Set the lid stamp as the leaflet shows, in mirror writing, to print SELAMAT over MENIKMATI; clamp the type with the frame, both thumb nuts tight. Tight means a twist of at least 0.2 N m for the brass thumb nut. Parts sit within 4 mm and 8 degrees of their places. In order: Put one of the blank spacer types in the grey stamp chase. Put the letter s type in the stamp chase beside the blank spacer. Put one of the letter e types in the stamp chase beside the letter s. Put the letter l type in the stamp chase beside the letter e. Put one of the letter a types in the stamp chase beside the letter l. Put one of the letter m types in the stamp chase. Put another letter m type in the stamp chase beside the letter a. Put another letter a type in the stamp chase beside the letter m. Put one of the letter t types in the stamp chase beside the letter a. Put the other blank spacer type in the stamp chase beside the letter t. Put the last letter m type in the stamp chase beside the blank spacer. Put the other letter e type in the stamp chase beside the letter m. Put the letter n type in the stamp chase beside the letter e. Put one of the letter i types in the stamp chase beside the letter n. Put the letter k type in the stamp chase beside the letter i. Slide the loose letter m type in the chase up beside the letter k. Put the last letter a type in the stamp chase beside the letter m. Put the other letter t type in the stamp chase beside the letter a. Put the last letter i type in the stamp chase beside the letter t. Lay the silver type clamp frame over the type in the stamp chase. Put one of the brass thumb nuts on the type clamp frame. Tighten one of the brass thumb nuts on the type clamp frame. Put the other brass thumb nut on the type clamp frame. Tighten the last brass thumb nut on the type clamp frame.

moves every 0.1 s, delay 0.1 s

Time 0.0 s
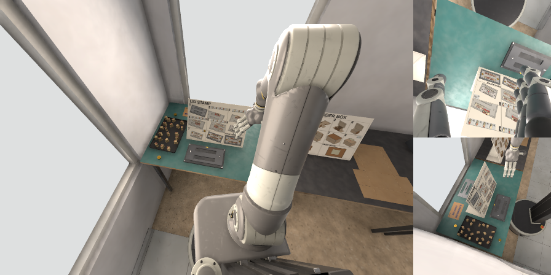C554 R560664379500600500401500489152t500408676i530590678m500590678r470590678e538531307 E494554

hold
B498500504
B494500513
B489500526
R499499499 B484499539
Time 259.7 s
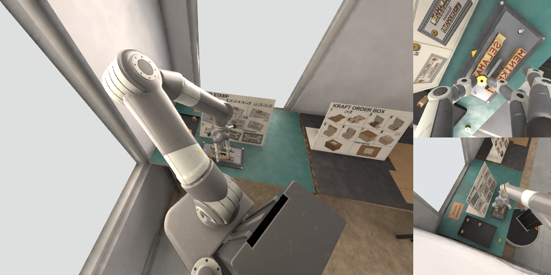C554 R524686365500600501532501405018t500478675i530595676m500519677r470594676e460549329 E458554

R554501479
R546501483
R534503487
R521506492
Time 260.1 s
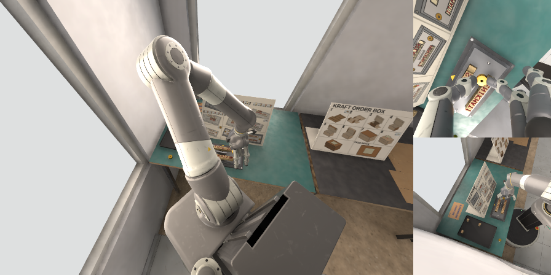C554 R542687359500600500532501405018t500478675i530595676m500519677r470594676e475548338 E458554

R510506497
R504503499
hold
hold
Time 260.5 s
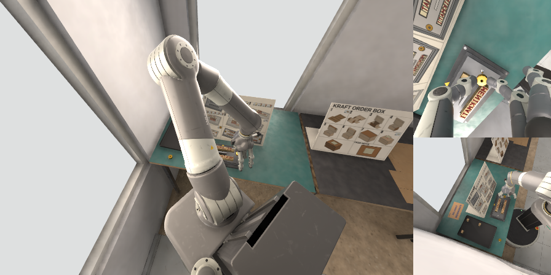C554 R544689358500600500532500405018t500478675i530595676m500519677r470594676e477549340 E458554

hold
hold
R503501501498500500500
R506502502497500500500
R505504502
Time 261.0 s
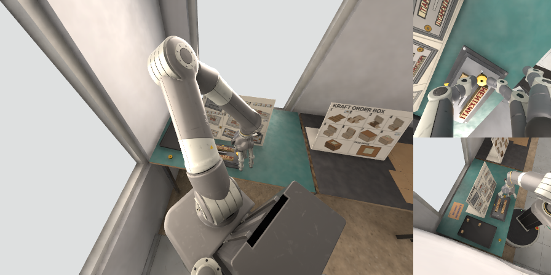C554 R545689358500600498532498405018t500478675i530595676m500519677r470594676e477551342 E458554

R503504501
R501504500
R500504500
R500505500
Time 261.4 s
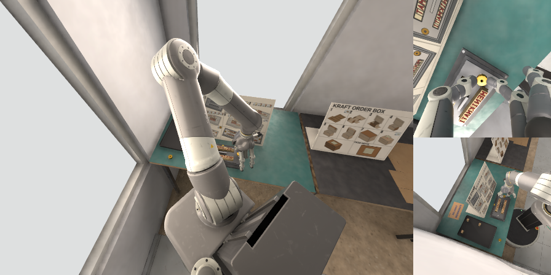C554 R546691359500600497532497405018t500478675i530595676m500519677r470594676e478552344 E458554

R500505500
R500505500
R500504500500502500500
R500503500501511500500
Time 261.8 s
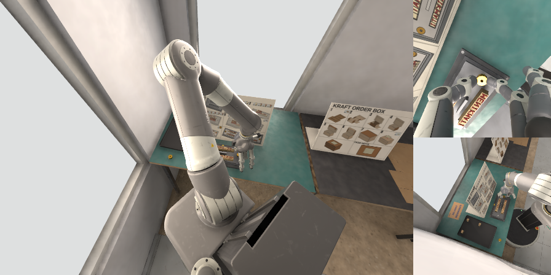C554 R546694359500600498528498404018t500478675i530595676m500519677r470594676e478554345 E458554

R500502500501522500500
R499501499501533500500
R499501499501541500500
R499500499501539500500
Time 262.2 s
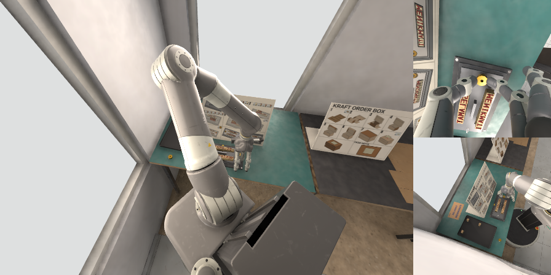C554 R546694359500600499484499401018t500478675i530595676m500519677r470594676e473559348 E458554

R499500499501531500500
R499501499500518500500
R499501499500506500500
hold
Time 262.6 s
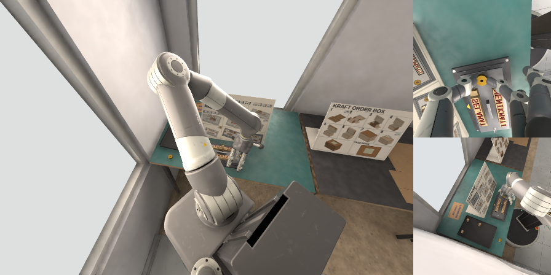C554 R546694359500600500455500411018t500477675i530595676m500519677r470594676e470563349 E458554

hold
R499500499t500510496m500485495
R499498499t500503499m500495499
R499496499t500499500m500501500
R499493498499497500500t500498500m500502500
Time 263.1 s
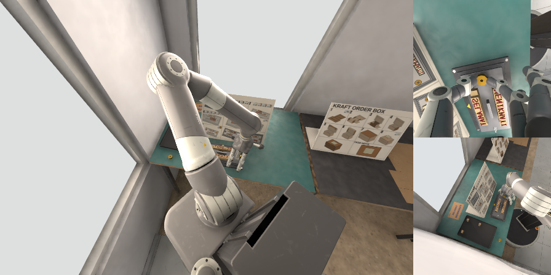C554 R546693359500600500455500411020t500476676i530595676m500520678r470594676e469562349 E458554

R498490492500485500500t500497500m500503500
R497489486500472500500t500496500m500505500
R498493484500466500500t500496500i500514493m500506500r500514492
R497497486500465500500i500520489r500520489
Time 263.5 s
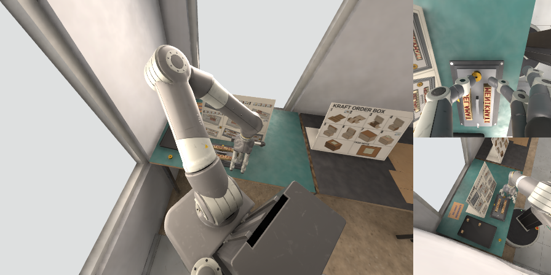C554 R545689354500600500490500401028t500472676i530597675m500524678r470597675e473553343 E458554

R497499487500466500500t500498500i500522486m500503500r500520488
R498500488500469500500i500516489r500517488
R498506493499481500500i500511491m500501500r500512491
R499511500499494500500i500507494
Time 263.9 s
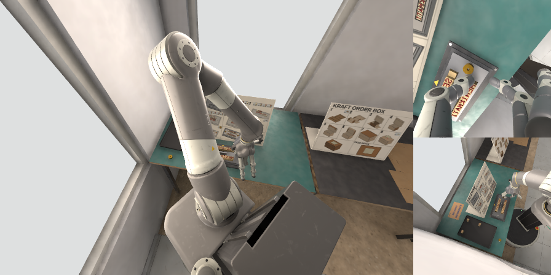C554 R544690349500600500532500405033t500471676i530622660m500527678r470621660e480547339 E458554

R499509511r500504497
R501504519500500500500i500505496
R509501519
R518501515t500498501
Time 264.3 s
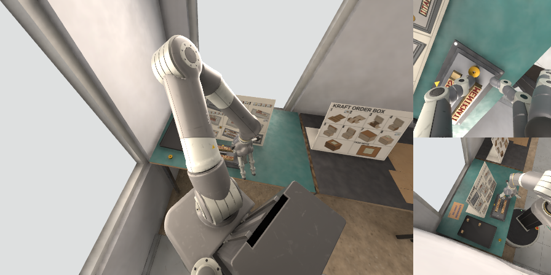C554 R545692355500600500534500406033t500471675i530623658m500527678r470625657e480550343 E458554

R523500504i500501499
R522500492
R515500482
R506500476
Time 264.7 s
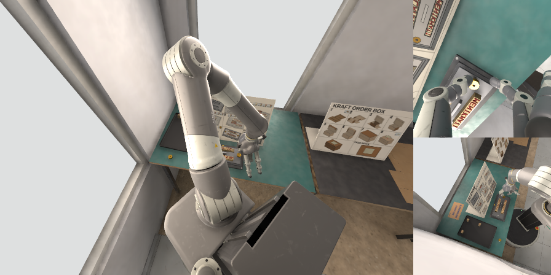C554 R553692354500600500533500406038t500466677i530625657m500527678r470625657e486551345 E458554

R493500476t500505499
R480502480t500506499
R470502492t500505499
R474501507
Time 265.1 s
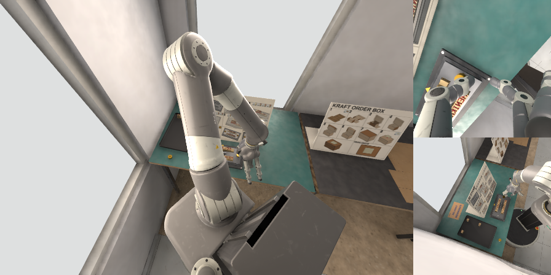C554 R548692347500600500533500405031t500473675i530625657m500527678r470625657e484548342 E458554

R485501517t500498500
R495501522t500496501
R507501521t500495501
R518501516t500494501
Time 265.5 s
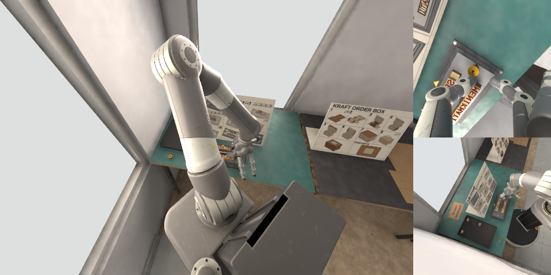C554 R545693355500600500533500406030t500474675i530625657m500527678r470625657e480550343 E458554

R523501505t500495501
R523501494t500497501
R517500484
R508500477t500502500
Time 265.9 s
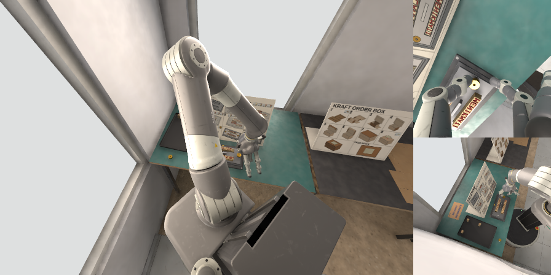C554 R553693354500600500533500406039t500465677i530625657m500527678r470625657e486551346 E458554

R495500476t500504500
R482501479t500507499
R470502488t500508499
R466502501t500504499
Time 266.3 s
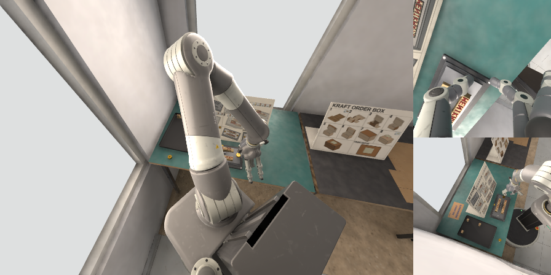C554 R547692348500600500532500405030t500473675i530625657m500527678r470625657e485548342 E458554

R482502516t500500501
R495502522t500498500
R507501522t500494501
R517501518t500492502
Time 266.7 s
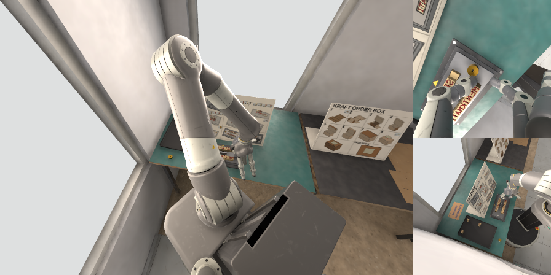C554 R544693355500600500533500406029t500475675i530625657m500527678r470625657e480550343 E458554

R523501507t500493502
R524502495t500495501
R517501484t500498501
R509500477
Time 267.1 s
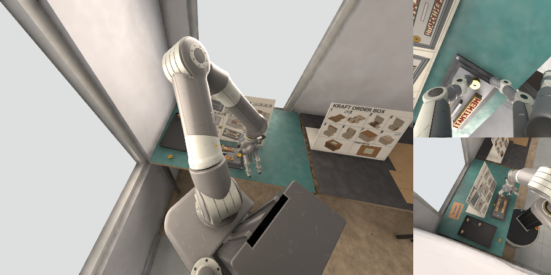C554 R553693354500600500533500406039t500465677i530625657m500527678r470625657e486551346 E458554

R496500475t500504500
R484501478t500507499
R472502487t500510498
R463503497t500509498
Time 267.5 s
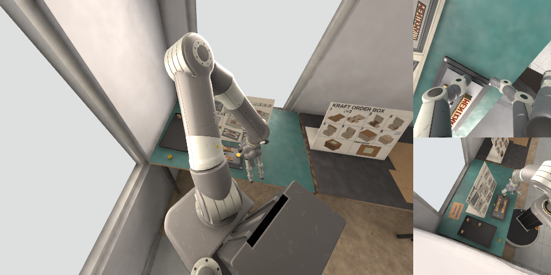C554 R547693347500600500531500405030t500474675i530625657m500527678r470625657e485548343 E458554

R474502513t500501500
R492502522t500498501
R506501521t500497501
R515501517t500494501
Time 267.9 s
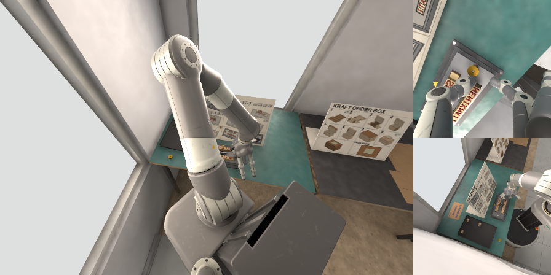C554 R544693354500600500533500406029t500475675i530625657m500527678r470625657e479550343 E458554

R523501508t500494501
R525501496t500496501
R519500485
R510500478
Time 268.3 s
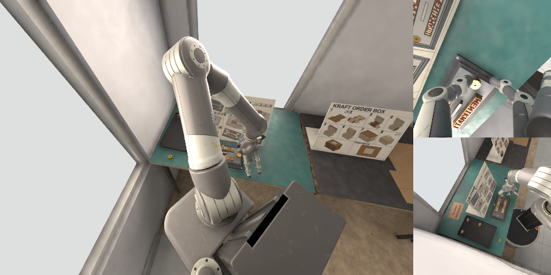C554 R553693353500600500533500406039t500465677i530625657m500527678r470625657e486551346 E458554

R497500475t500503500
R485501477t500505499
R472502486t500507499e489491488
R465502498t500504499e484494488
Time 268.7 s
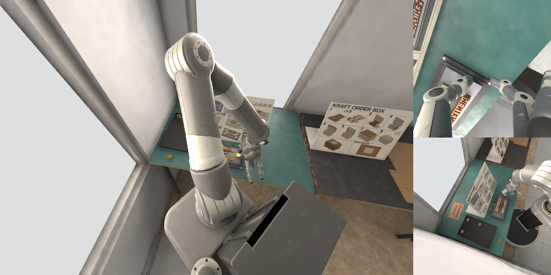C554 R549693347500600500532500405032t500472675i530625657m500527678r470625657e485548342 E458554

R479501514e483502495
R492502522t500498501e487507503
R504501521t500497501e497509508
R513500519t500495501e505509511
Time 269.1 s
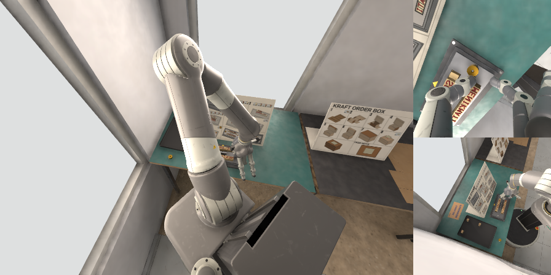C554 R544693354500600500533500406030t500474675i530625657m500527678r470625657e481549342 E458554

R511499514t500495501e504505507
R504498508t500496501e500502503
R499497503t500498500
Rt500500501
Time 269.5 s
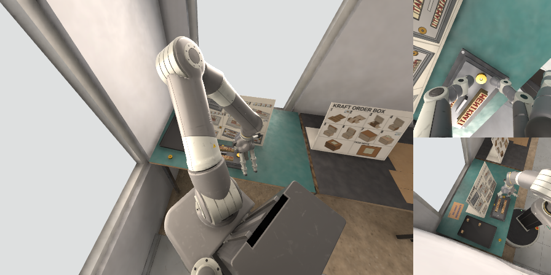C554 R546693358500600499533500406034t500470676i530625657m500527678r470625657e481551344 E458554

Rt500501500
hold
hold
R500502501
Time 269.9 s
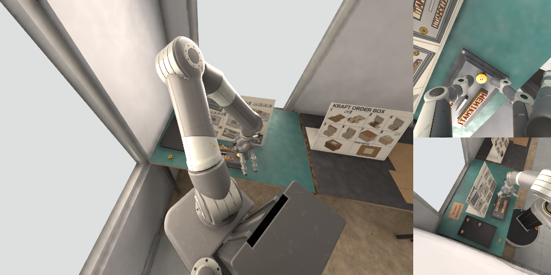C554 R546692358500600500533500406034t500470676i530625657m500527678r470625657e481551344 E458554

R499503502500501500500
R499504501
R499504500500501500500
hold
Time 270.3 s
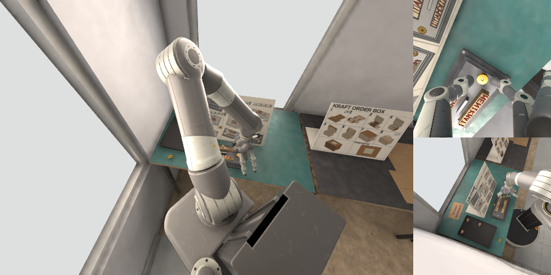C554 R546694359500600499532500405034t500470676i530625657m500527678r470625657e481552345 E458554

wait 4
R501501500t500505500m500495500
R501501500501501500500
R500501500t500505500
R500501500500500500500t500505500m500495500
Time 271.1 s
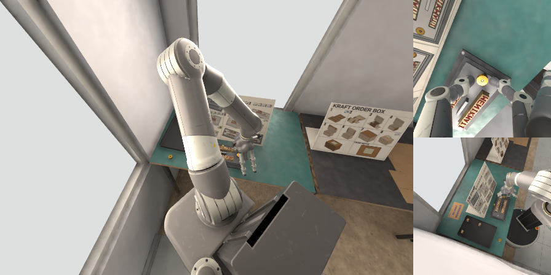C554 R546695359500600500531500405026t500474676i530625657m500523678r470625657e481552345 E458554

R500502500t500505500m500495500
R500503500500502500500t500505500m500499500
R500503500500511500500t500505500m500501500
R499503500500522500500t500505498i500499501m500491497
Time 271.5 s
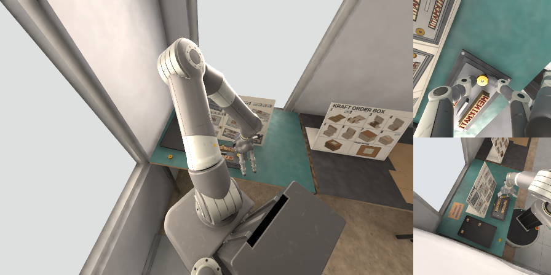C554 R546695359500600501528501404021t500478676i530625657m500522678r470625657e480553346 E458554

R500503500499530500500t500515494i500495504m500474489r500496503
R500503499499535500500t500524488i500493506m500459479r500493506
R500503500500536500500t500527487i500493506m500456476r500492506
R500502499500535500500i500492506r500492506
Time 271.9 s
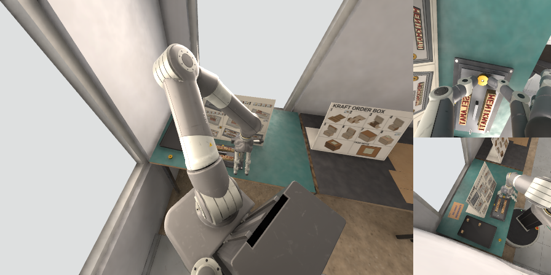C554 R546695359500600501482501402018t500479675i530620661m500521677r470620661e474559348 E458554

R500502499499530500500i500492506m500458477r500492506
R501502499499523500500i500492506m500458477r500492505
R501502499499513500500i500492505r500492505
Ri500492505r500492505
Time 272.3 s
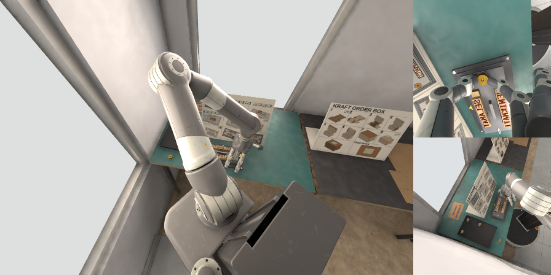C554 R546695359500600501446500416016t500480675i530611668m500520677r470610668e470564350 E458554

Ri500495503r500492505
Ri500494503r500492505
hold
hold
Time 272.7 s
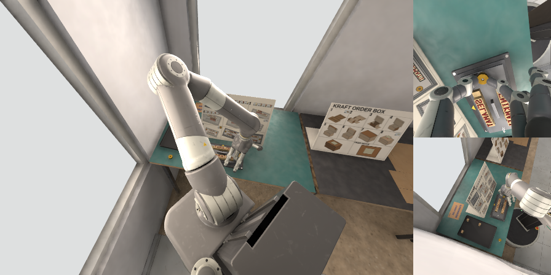C554 R546695360500600500445500417016t500480675i530603673m500520677r470601674e470564350 E458554

R502502497500509500500i500496502r500498501
R502502497500517500500i500496502
R503502497499518500500
R503502496499515500500
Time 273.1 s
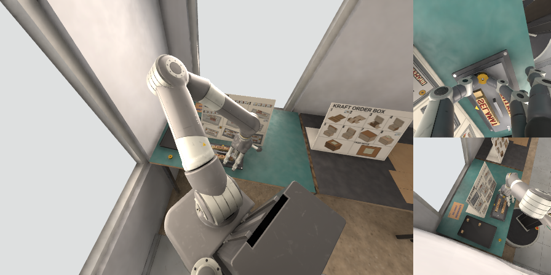C554 R546695360500600501430500428016t500480675i530597675m500519677r470598675e468566350 E458554

R503502496499509500500i500498501r500499500
hold
R502502495499502499500
Ri500499500r500498501
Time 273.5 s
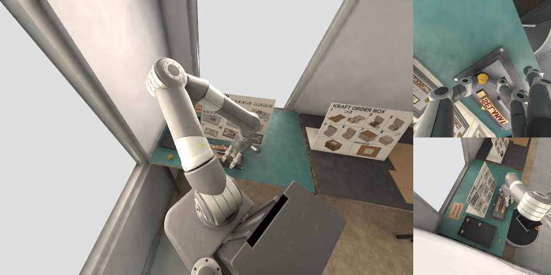C554 R546695360500600501426500433016t500480675i530596676m500519677r470597676e466567351 E458554

hold
hold
R503501495t500513495m500478491
R503500495t500499500m500499500r500501499
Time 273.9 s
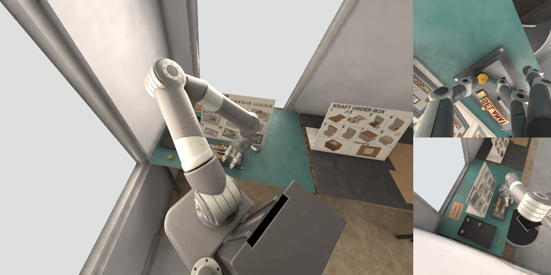C554 R546695360500600501426501433016t500480675i530595676m500520677r470595676e466567350 E458554

R503499495t500499500m500501500
R503498496499499500500t500498500m500502500
R501498498500486500500t500498500m500503500
R500499500500472500500t500495500i500509496m500505500r500509496
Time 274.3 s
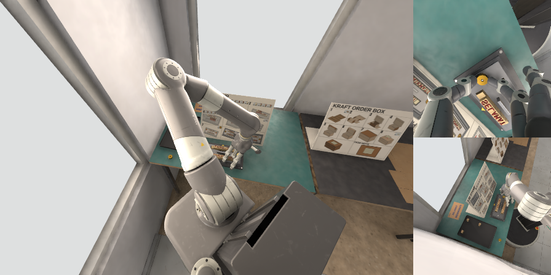C554 R546694359500600500428500431023t500477675i530595676m500523678r470596676e467566350 E458554

R500499500500462500500t500494500i500519490m500505500r500516491
R499500500500456500500i500520488m500503500r500517490
R500500500500454500500i500514490r500516489
R500500500500456500500i500506495r500514490
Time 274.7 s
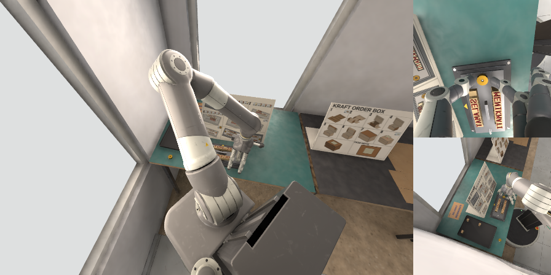C554 R546694359500600500481500402033t500471675i530614666m500527678r470612667e475557347 E458554

R500499500500464500500i500506495r500510492
R500499499500473500500i500507494r500506495
R500500500500485500500
hold
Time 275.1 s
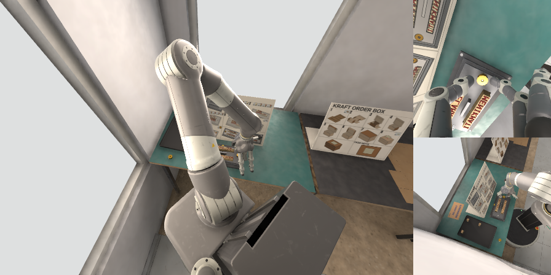C554 R546694359500600500530500405033t500470675i530614666m500527678r470624658e481552345 E458554

R500500500
hold
hold
hold
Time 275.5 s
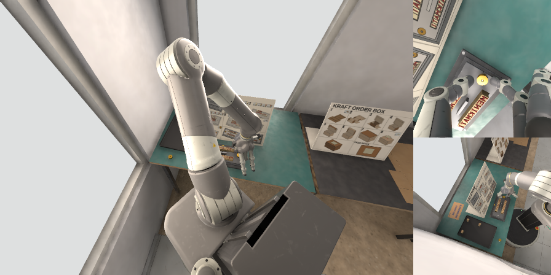C554 R546694359500600500531500405033t500470675i530614666m500527678r470624657e481552345 E458554

R500501500t500504500i500511491m500496500
R499502499
R499501499499500500500i500509492m500496500
Rt500504500m500496500
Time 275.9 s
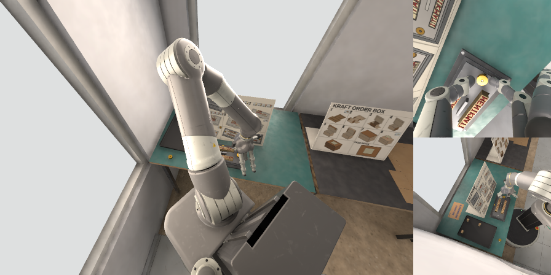C554 R546695359500600500531500405026t500474675i530624658m500523678r470624657e480553345 E458554

R500502500t500504500m500496500
R500503500500502500500m500496500
R500503500500512500500t500503499m500493498
R500503500500523500500t500514495i500495505m500477491r500496503
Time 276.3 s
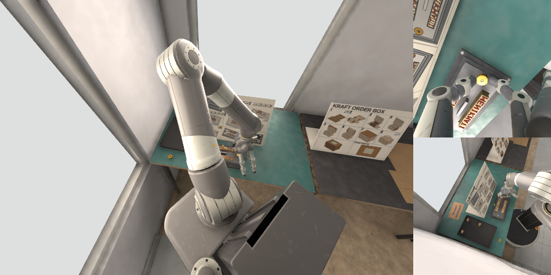C554 R546695359500600500524500403022t500476675i530624657m500521678r470624657e480554346 E458554

R500503500500530500500t500523490i500493506m500463481r500493506
R501502500500534500500t500527488i500493506m500460478r500493506
R502502500499536500500t500527488i500490508m500460478r500492506
R502502500499535500500i500493505r500492506
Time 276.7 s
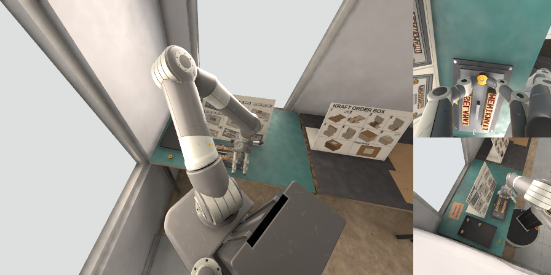C554 R546695359500600500469500405017t500478674i530613667m500519677r470615665e474560349 E458554

R501502499500530500500r500492506
R501502499500523500500i500497502r500492505
R501502499499513500500r500492505
Rr500493504
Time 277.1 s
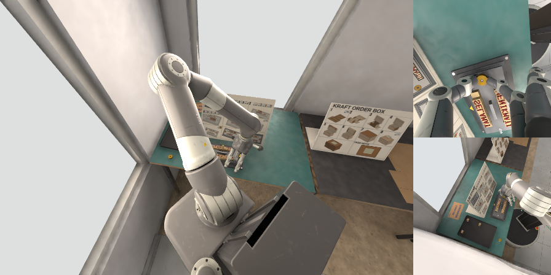C554 R546695359500600500446500416017t500478674i530606672m500519677r470607670e470564350 E458554

Rr500493504
R501502499500502500500
Rr500495502
hold
